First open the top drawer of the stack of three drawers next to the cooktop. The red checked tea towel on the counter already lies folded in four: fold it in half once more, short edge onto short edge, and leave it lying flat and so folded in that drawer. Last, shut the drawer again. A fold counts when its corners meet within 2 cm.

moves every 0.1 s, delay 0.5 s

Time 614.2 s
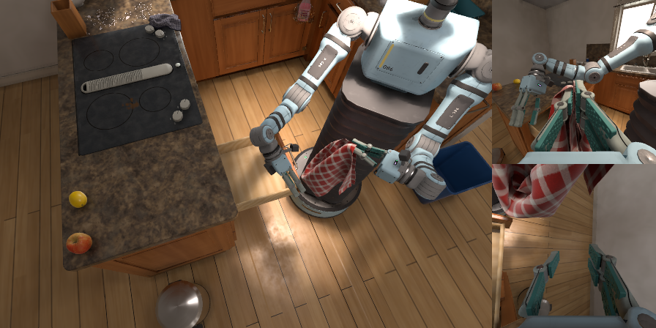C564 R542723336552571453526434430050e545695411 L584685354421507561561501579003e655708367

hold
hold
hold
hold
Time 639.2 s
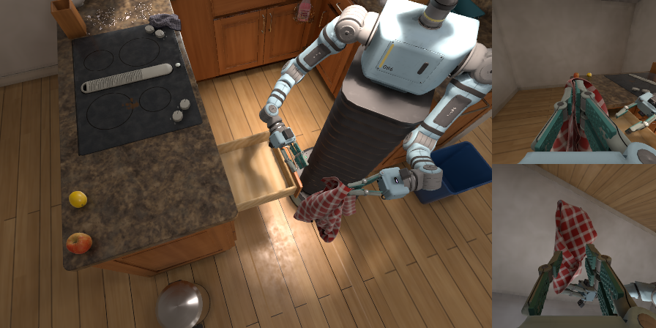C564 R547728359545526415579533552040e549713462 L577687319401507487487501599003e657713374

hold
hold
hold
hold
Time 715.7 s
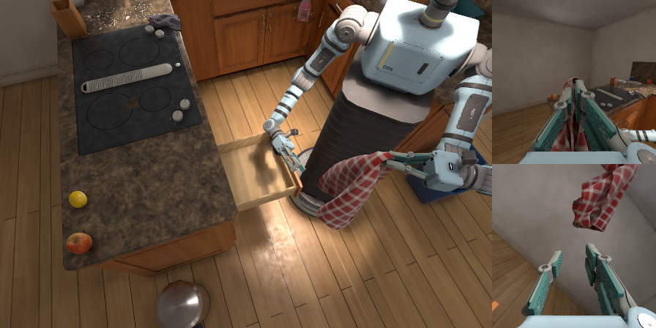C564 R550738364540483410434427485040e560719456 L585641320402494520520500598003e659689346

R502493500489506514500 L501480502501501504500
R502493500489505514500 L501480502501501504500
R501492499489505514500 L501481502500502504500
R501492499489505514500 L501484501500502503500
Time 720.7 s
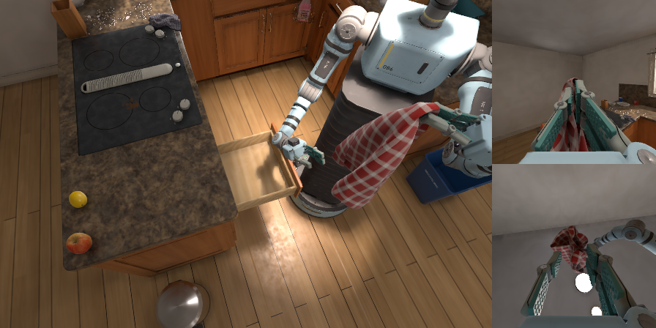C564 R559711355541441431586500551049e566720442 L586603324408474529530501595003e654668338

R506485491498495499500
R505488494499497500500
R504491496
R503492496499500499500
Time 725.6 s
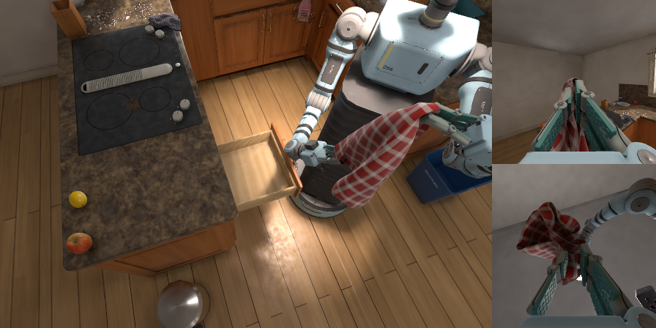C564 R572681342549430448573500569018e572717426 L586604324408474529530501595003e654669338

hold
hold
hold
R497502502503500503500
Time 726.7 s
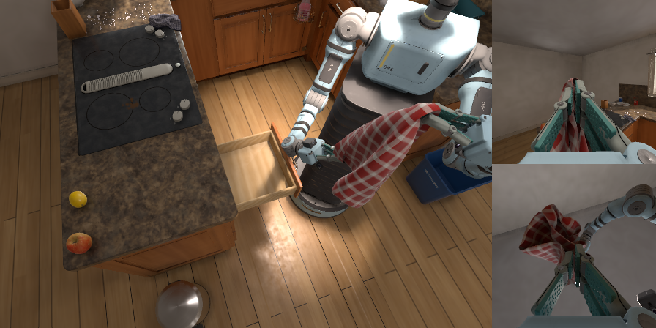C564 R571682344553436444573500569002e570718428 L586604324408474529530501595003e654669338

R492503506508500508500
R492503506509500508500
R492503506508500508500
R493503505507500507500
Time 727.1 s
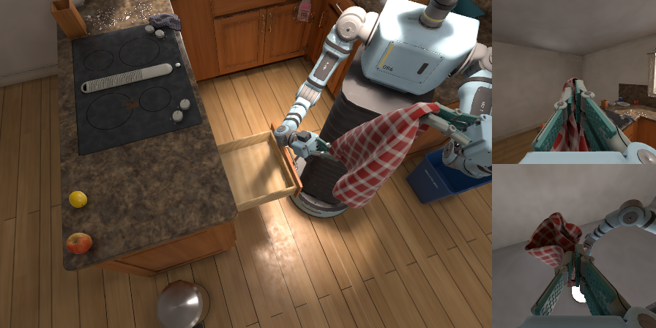C564 R567683346559451436573500568002e563718435 L586604324408474529530501595003e654669338

R496502503504500504500
hold
R500500500
hold
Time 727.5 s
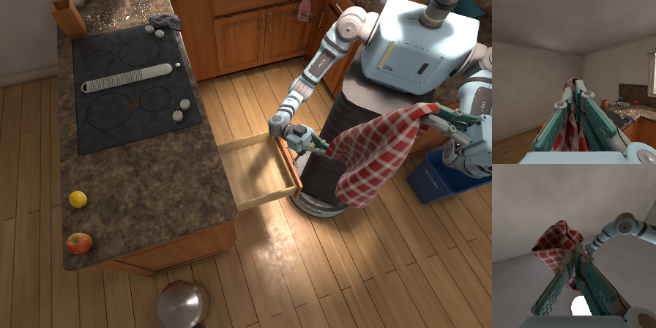C564 R563685349564467431573500568002e555716440 L586604324408474529530501595003e654669338

hold
hold
hold
hold
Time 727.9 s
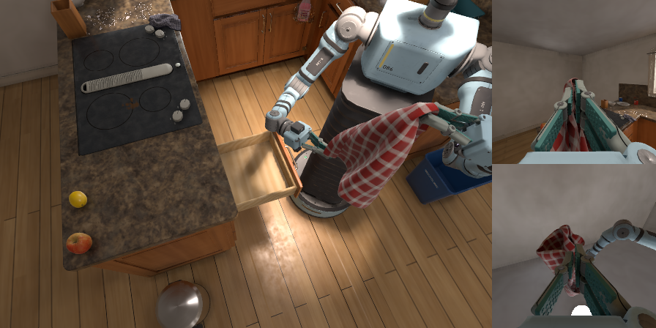C564 R562686350566474430573500568002e552714442 L586604324408474529530501595003e654669338

hold
hold
hold
hold
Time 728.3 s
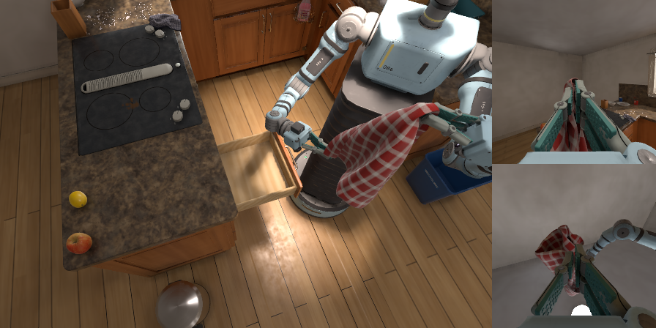C564 R562686350566474430573500568002e551714442 L586604324408474529530501595003e654669338

hold
hold
hold
hold
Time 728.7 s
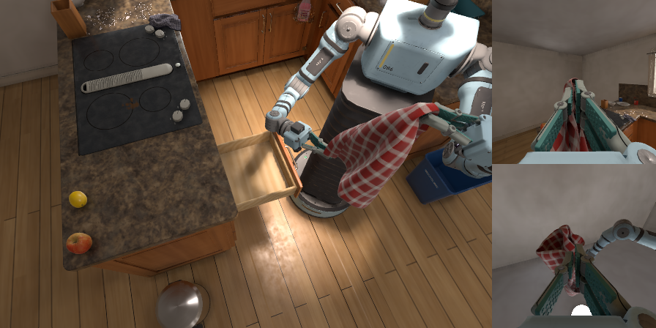C564 R562686350566474430573500568002e552714442 L586604324408474529530501595003e654669338

hold
hold
hold
hold
hold
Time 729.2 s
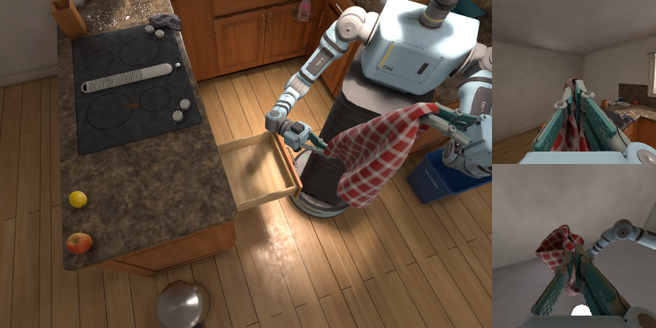C564 R562686350566474430573500568002e552714442 L586604324408474529530501595003e654669338

hold
hold
hold
R500500500500500500530
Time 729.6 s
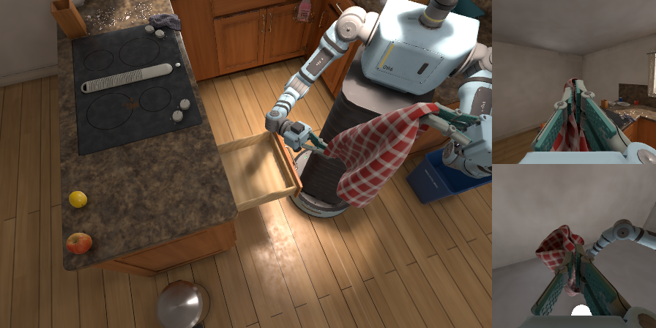C564 R562686350566474430573500568002e552714442 L586604324408474529530501595003e654669338

R501500500
R502499499
R503499498499500499500
hold
R502500498
R502500498
R502500498499500499500
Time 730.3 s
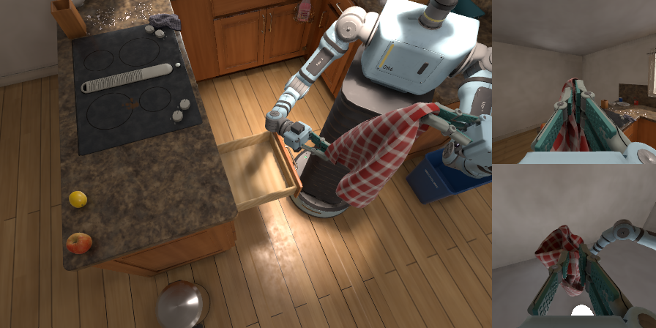C564 R562686349566474430573500568026e552714442 L586604324408474529530501595003e654669338

R501501498
R501501498
R501501498
R501502499499500500500
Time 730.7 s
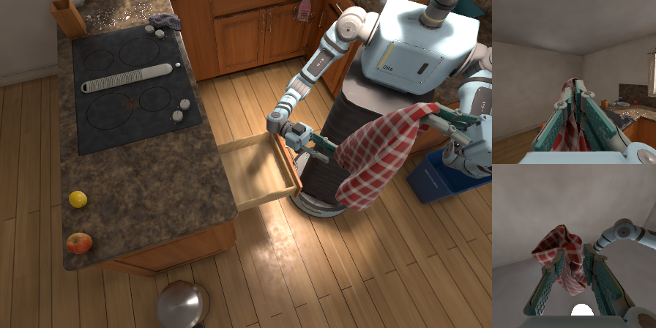C564 R563685348566472430573500568033e553715441 L586604324408474529530501595003e654669338

R502503499498500499500
R502504498496500496500
R503505496493500493500
R503506494492500492500
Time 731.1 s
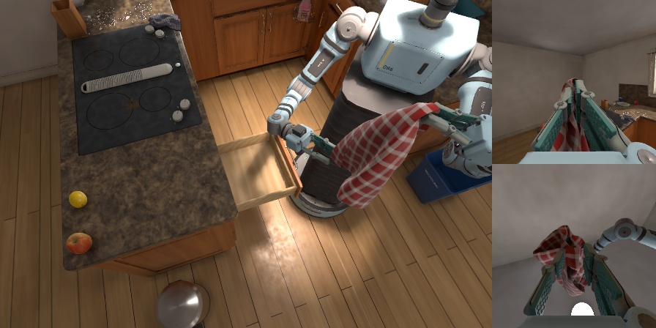C564 R563686347565471430573500568033e554715440 L586604324408474529530501595003e654669338

R504507494492500492500
R503508494492500493500
R503508494493500493500
R503507495493500493500
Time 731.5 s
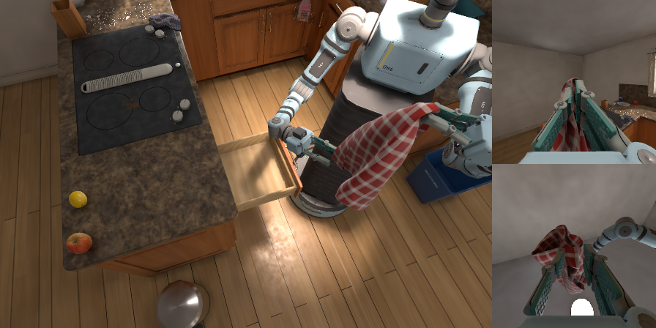C564 R564687347564465432573500568033e556716439 L586604324408474529530501595003e654669338

R503508495493501494500
R502508495494500494500
R502507495495500495500
R502504497497500497500
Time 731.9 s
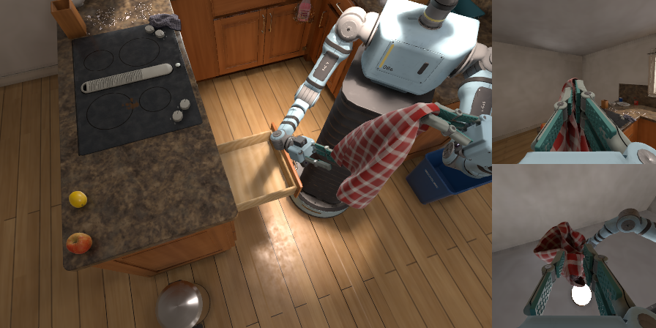C564 R565690344559450437573500569033e561717433 L586604324408474529530501595003e654669338

R501501499499500499500
hold
hold
hold
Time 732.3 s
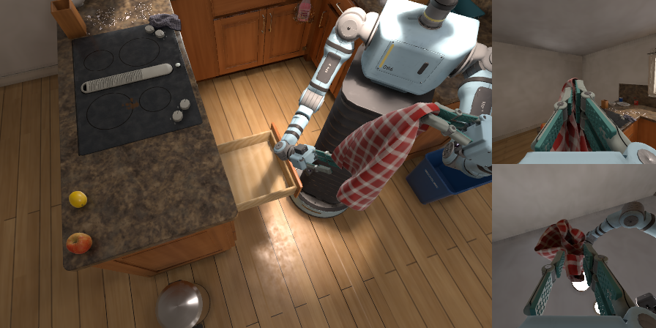C564 R566694342553437444573500569033e565715425 L586604324408474529530501595003e654669338

hold
hold
hold
R500495496497501497493
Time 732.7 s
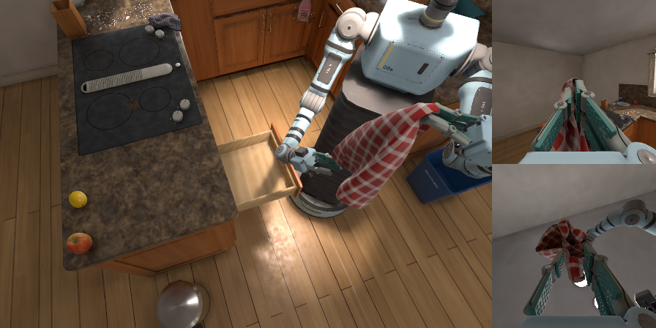C564 R567695341552435445573500569033e566715424 L586604324408474529530501595003e654669338

R500490493495502495500
R500487491494502494500
R500487491494502494500
R501489494495502496500
R501491496496501497500
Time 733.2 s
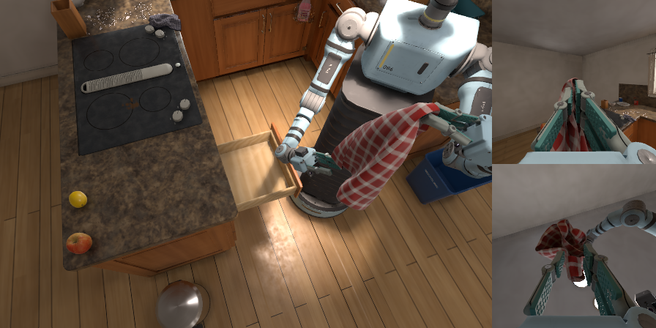C564 R567695341553436444573500569033e566715424 L586604324408474529530501595003e654669338

R500492499497500498500
R500491500498500498500
R500491500498500498500
R500493500498500497500
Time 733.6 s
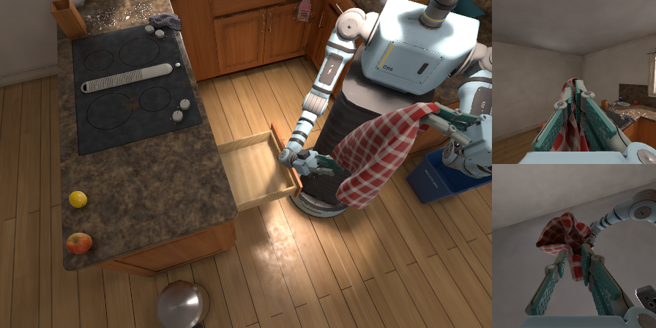C564 R566690338546427449575500567026e567713418 L586604324408474529530501595003e654669338

R500495500498500498500
hold
hold
hold
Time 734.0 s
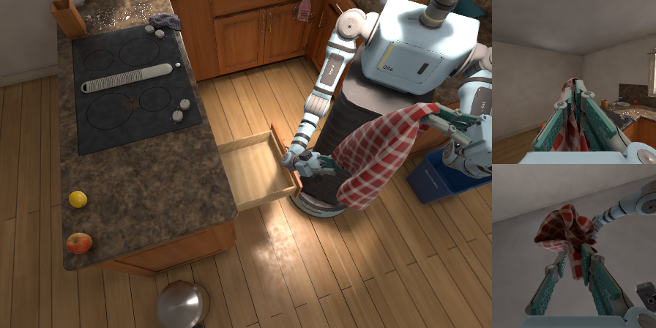C564 R567686337543423452575500566026e568712416 L586604324408474529530501595003e654669338

hold
hold
hold
hold
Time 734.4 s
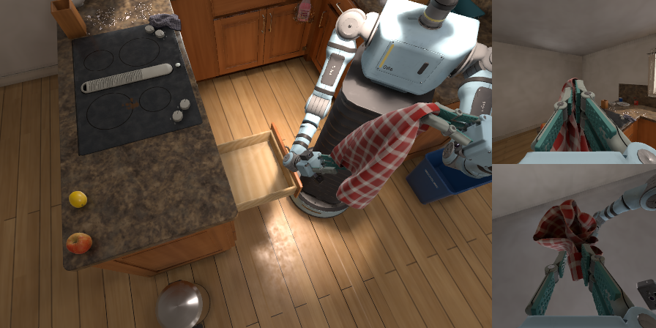C564 R567684337541421454575500566026e569711415 L586604324408474529530501595003e654669338

hold
hold
hold
hold
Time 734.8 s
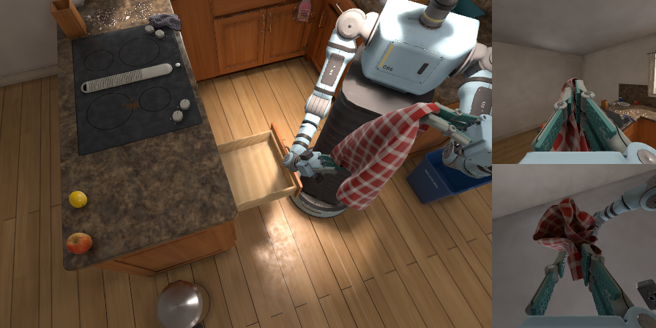C564 R566684337541421454575500566026e569711415 L586604324408474529530501595003e654669338

hold
hold
hold
hold
R501499500498504502500
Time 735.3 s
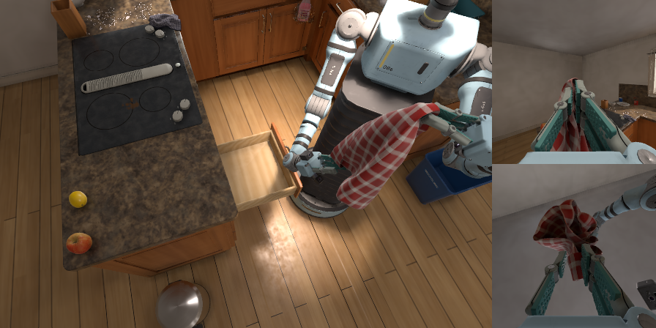C564 R566684337541421454575500566026e569711415 L586604324408474529530501595003e654669338

R501499500496508505500
R501499500495510506500
R501498499494511507500
R501498499494512507500
R501498499494512507500
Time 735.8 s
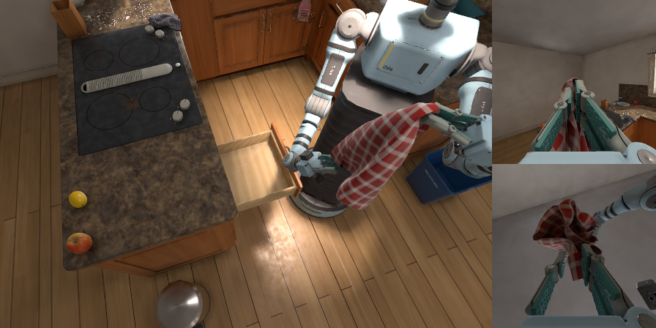C564 R566684337541421454575500566026e569711415 L586604324408474529530501595003e654669338

R501499500495511506500
R500499500496508505500
R500499500498505503500
hold
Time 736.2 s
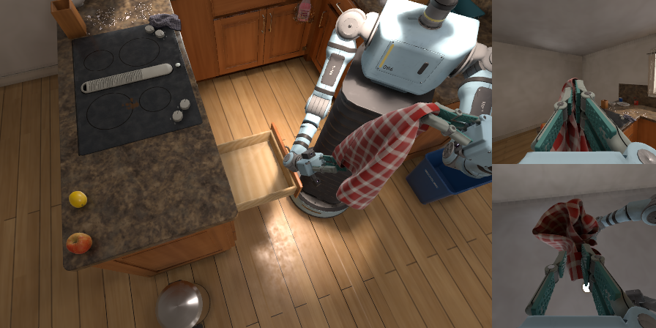C564 R567683336541421454584513553026e569711415 L586604324408474529530501595003e654669338

hold
hold
hold
R500500500500500500474
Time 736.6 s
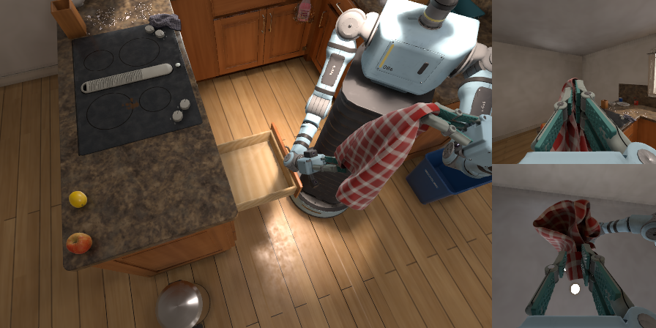C564 R567683336541421454589523539026e569711415 L586604324408474529530501595003e654669338

hold
hold
hold
hold
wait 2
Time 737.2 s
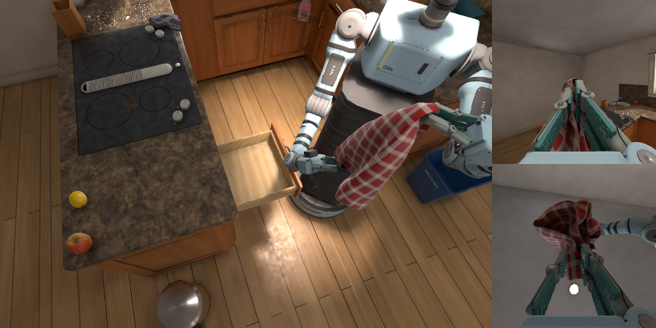C564 R567683336541422453589523539018e569712415 L586604324408474529530501595003e654669338

hold
hold
hold
hold
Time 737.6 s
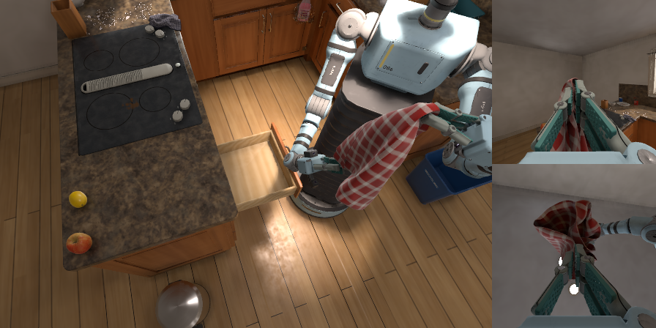C564 R567683336541422453589523539002e569712415 L586604324408474529530501595003e654669338

hold
R498501503503499502500
R495503506506499504500
R494505507508499505500
R493506508508499504500
R493506508508499505500
R493505507508499505500
R493505507508499505500
R494505508508499505500
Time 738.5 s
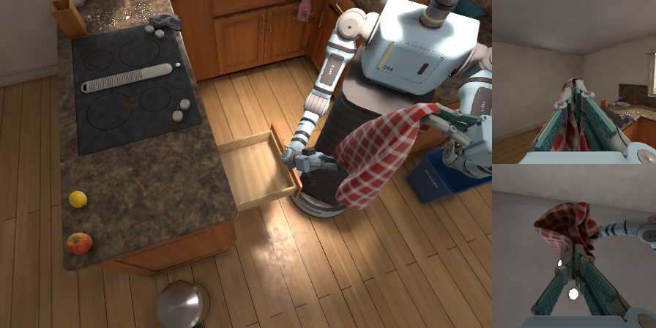C564 R566684337544426449588525541002e568713418 L586604324408474529530501595003e654669338

R494505508508499505500
R494505507508498505500
R494506507508498505500
R494506507508499505500
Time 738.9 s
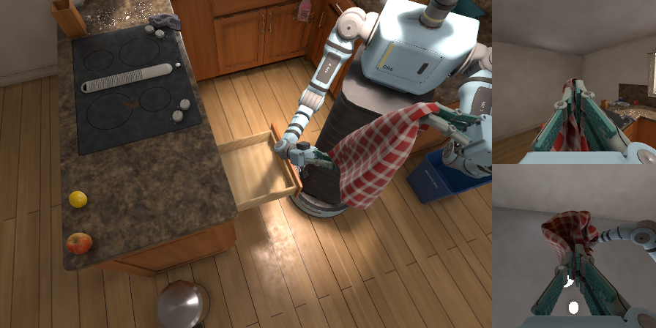C564 R563686340550437441585526545002e565715425 L586604324408474529530501595003e654669338

R494506507508499505500
R494506508508499505500
R493506508508499505500
R493505508508499505500
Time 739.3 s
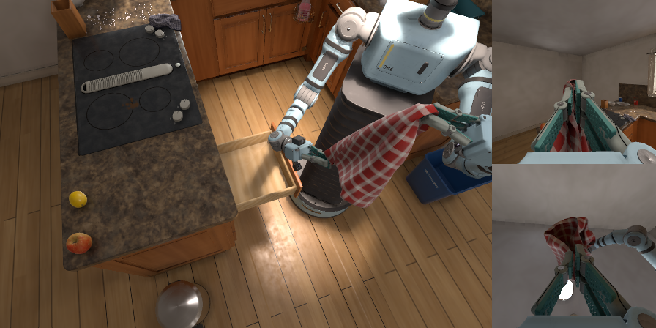C564 R560688343556449435583526550002e560716432 L586604324408474529530501595003e654669338

R493505507508498505500
R494506507508499505500
R496504505
hold
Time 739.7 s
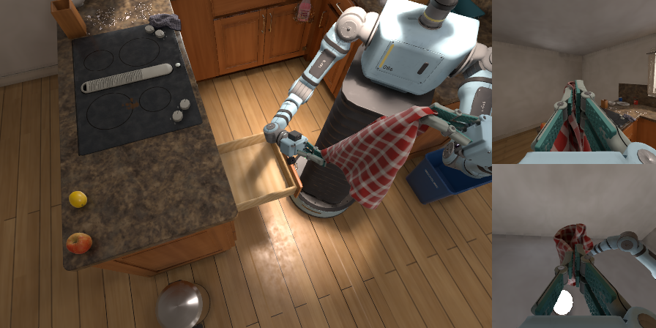C564 R557691346560461430580526554002e555715438 L586604324408475529530501595003e654668338

hold
hold
hold
hold
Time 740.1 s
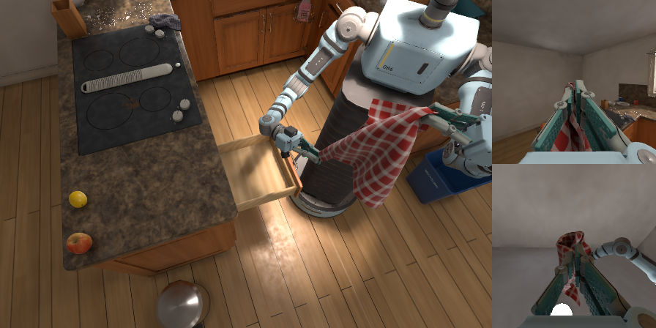C564 R554693349563474427578525558002e550713442 L586604324408475529530501595003e654668338

hold
hold
hold
hold
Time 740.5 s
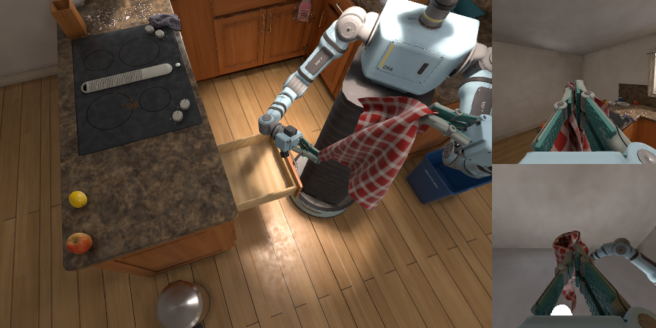C564 R554693349563474427578525558002e550713443 L586604324408474529530501595003e654669338

hold
hold
hold
hold
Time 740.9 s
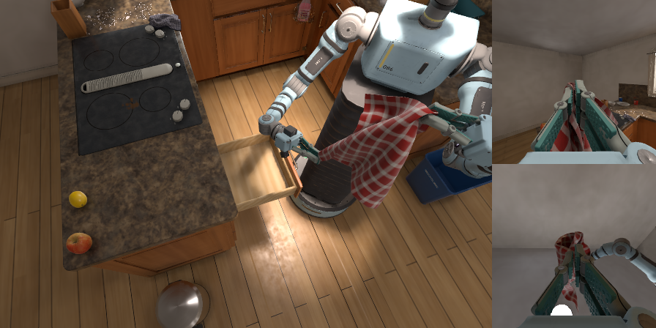C564 R554693349563474427578525558002e550713443 L586604324408474529530501595003e654669338

hold
hold
hold
hold
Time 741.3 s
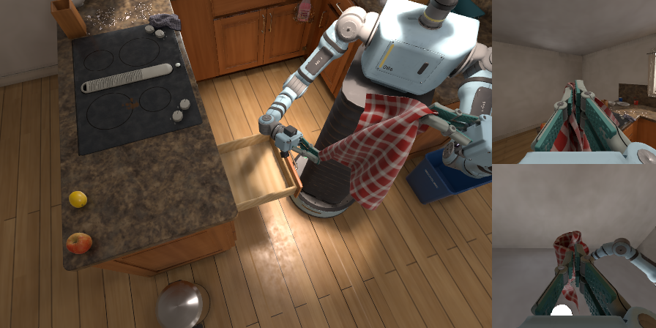C564 R554693349563474427578525558002e550713443 L586604324408474529530501595003e654669338

hold
hold
hold
hold
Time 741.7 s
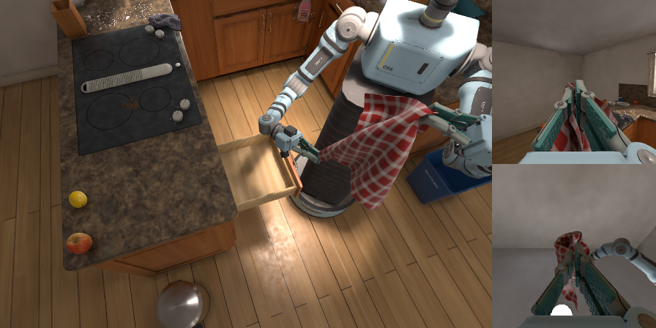C564 R554693349563474427578525558002e550713443 L586604324408474529530501595003e654669338

hold
hold
hold
hold
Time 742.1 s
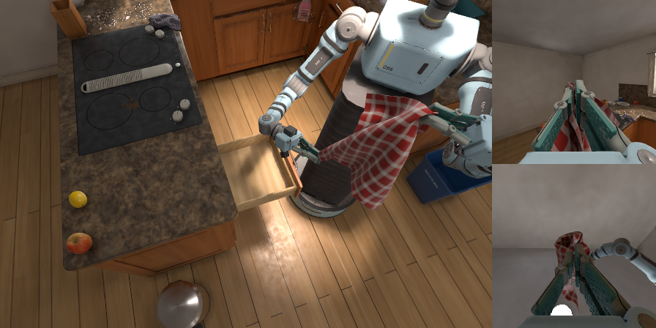C564 R554693349563474427578525558002e550713443 L586604324408474529530501595003e654669338

R498500501505499503500
R495501503509499505500
R493502504511500507500
R493502505511500507500
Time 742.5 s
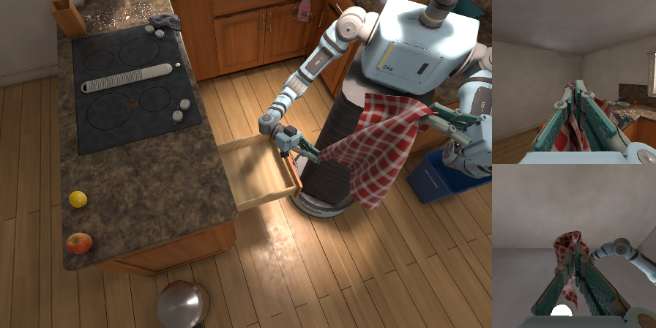C564 R554693349563474427578525558002e550713443 L586604324408474529530501595003e654669338

R492501505512500507500
R492501505512500507500
R492502505512500507500
R493502505512500507500
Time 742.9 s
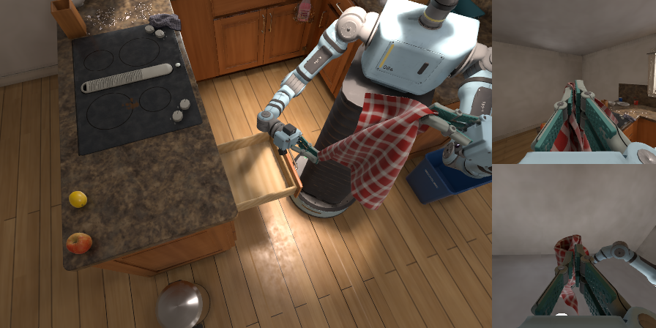C564 R553693350565483426576524561002e547712444 L586604324408474529530501595003e654669338

R493501504512500507500
R494501504510499506500
R497501503506499503500
hold
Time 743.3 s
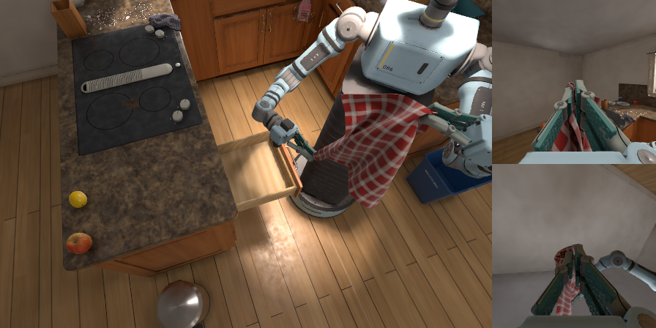C564 R550694352565503424574521564002e541708447 L586604324408475529530501595003e654668338

hold
hold
hold
R500501500
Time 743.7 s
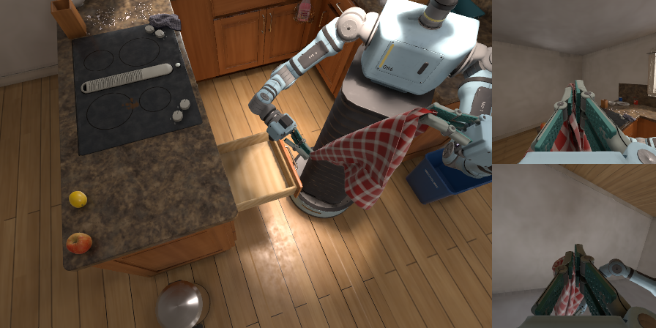C564 R547694353564520426572517567002e537704446 L586604324408475529530501595003e654668338

hold
hold
hold
hold
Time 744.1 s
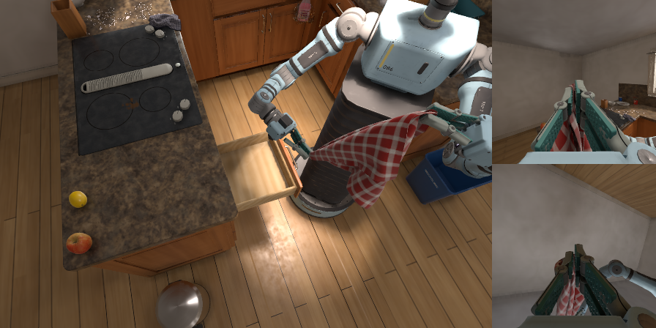C564 R547694354564521426572516568002e536703446 L586604324408475529530501595003e654668338

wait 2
R509503498499502500500
R517506495499503500500
R520507493499503500500
R521507492499503499500
R521507492499503499500
R521507492499504499500
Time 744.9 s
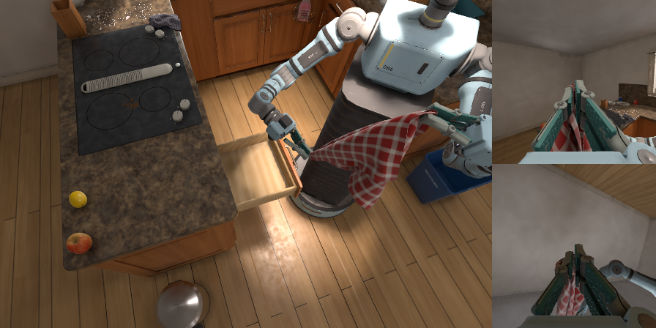C564 R547694353564521426572516568002e536703446 L586604324408475529530501595003e654668338

R520507492499504499500
R520506492499503499500
R521506492500503498500
R521506490500504497500
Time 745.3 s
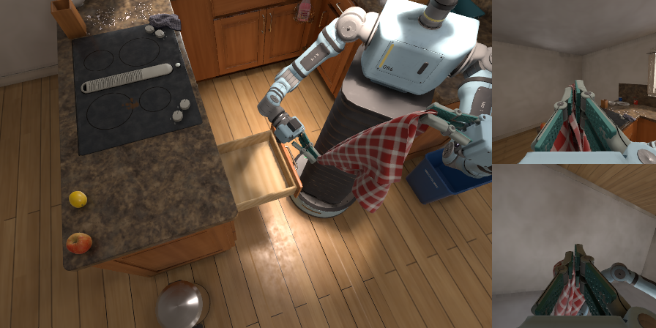C564 R554697350561519423575517564002e542708446 L586604324408475529530501595003e654668338

R522504490499504496500
R522504490499504496500
R522503491500504496500
R521503491500504496500
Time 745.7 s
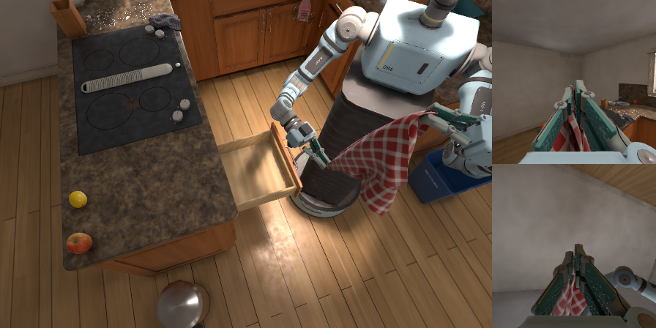C564 R563699347557517419579517559002e551714444 L586604324408475529530501595003e654668338

R520503491500504496500
R519503492499504497500
R512502496500502498500
R505501499
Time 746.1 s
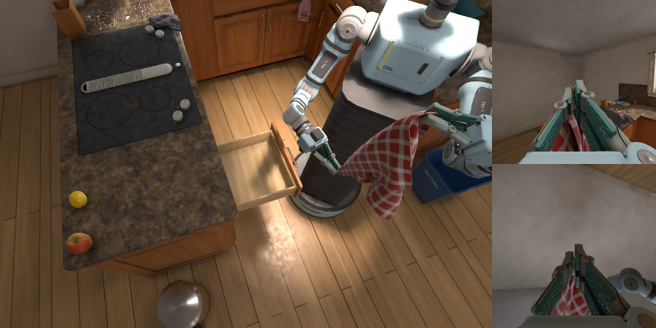C564 R572701342552513416583513554002e563719441 L586604324408475529530501595003e654668338

hold
hold
hold
hold
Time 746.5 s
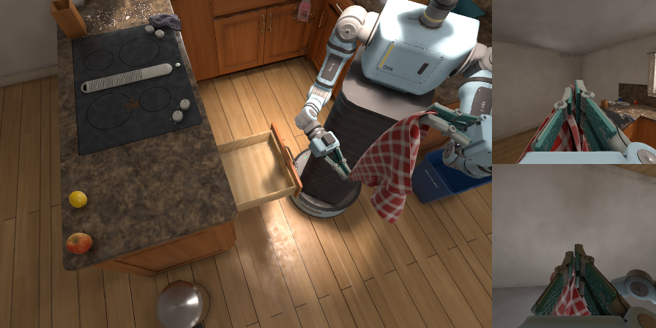C564 R580702338547509412587509548002e577722438 L586604324408475529530501595003e654668338

hold
hold
hold
hold
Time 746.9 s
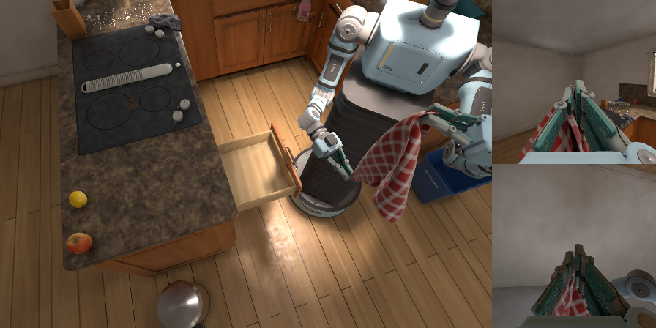C564 R581702338547508412587508548002e579722438 L586604324408475529530501595003e654668338

hold
hold
hold
hold
